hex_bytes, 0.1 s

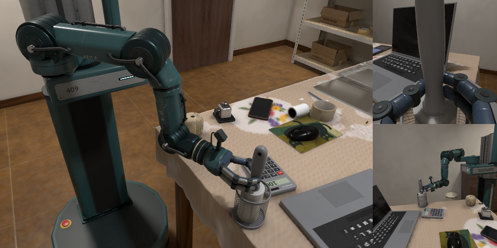R 156 462 455, 82 9 -56, -56 0 -83, 11, tips 0 -13 121, 10 11 122, -10 12 122. Camera 596, 0 56 83, 100 0 0

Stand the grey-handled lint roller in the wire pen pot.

7EF805802800800800FFF800800800800800800800800800
